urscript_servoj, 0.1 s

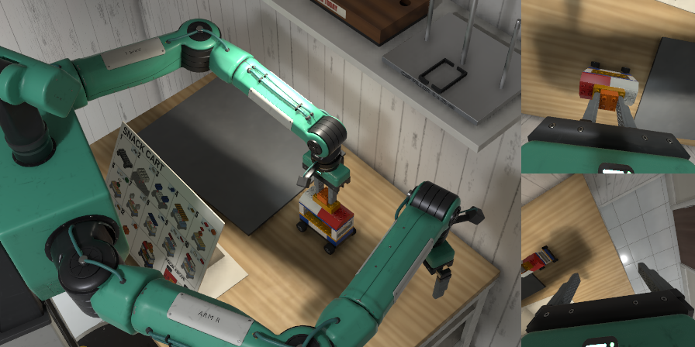R joints 97 55 -94 83 -87 92 -152, 654 -413 321, 0 0 -100, 0 -100 0, 110. L joints 86 5 -102 72 90 -77 -95, 635 -58 163, 1 0 -100, -31 95 0, 31. Torso joints 730. Base. Camera 116 -1002 1580, 22 59 -78, 90 -42 -6
servoj([1.6867, 0.9629, -1.6345, 1.4529, -1.5114, 1.6084, -2.6525]) # right
rq_move(0) # right
servoj([1.5021, 0.0943, -1.7817, 1.2531, 1.5660, -1.3354, -1.6577]) # left
rq_move(184) # left
set_torso([0.730])
set_base([0.000, 0.000, 0.0000])

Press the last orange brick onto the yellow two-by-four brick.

servoj([1.6866, 0.9623, -1.6346, 1.4519, -1.5113, 1.6084, -2.6529]) # right
servoj([1.5009, 0.0951, -1.7825, 1.2530, 1.5652, -1.3344, -1.6581]) # left
rq_move(253) # left
